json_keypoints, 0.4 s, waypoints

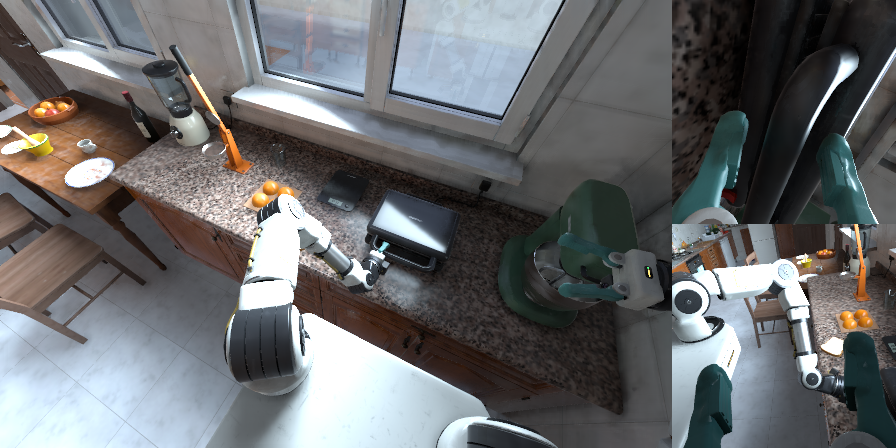R 347 -192 539, -6 99 -12, 99 7 10, 72. L 522 109 87, 90 -9 -44, 44 0 90, 46. Camera 10 32 903, 54 27 -80, 45 -89 0
{"right": {"points": [354.1, -311.1, 553.2, 300.9, -195.6, 534.1, 392.2, -188.8, 542.9]}, "left": {"points": [414.7, 119.7, 139.4, 536.6, 109.1, 116.6, 507.7, 109.1, 57.3]}}

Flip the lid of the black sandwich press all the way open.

{"right": {"points": [353.8, -310.9, 553.4, 300.6, -195.5, 534.2, 391.9, -188.6, 543.0]}, "left": {"points": [414.5, 121.2, 141.0, 536.3, 110.5, 118.0, 507.3, 110.5, 58.7]}}
